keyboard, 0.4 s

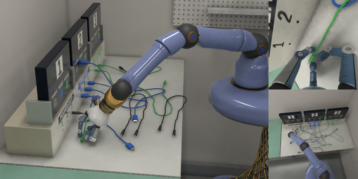R -195 833 1376, -62 78 7, 78 62 -10, 10, tips 0 -2 148, 16 9 108, -16 9 108. Base. Camera 1645, 0 42 91, 100 -1 0

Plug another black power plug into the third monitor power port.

> d29 s20 thumb 0 1 -1
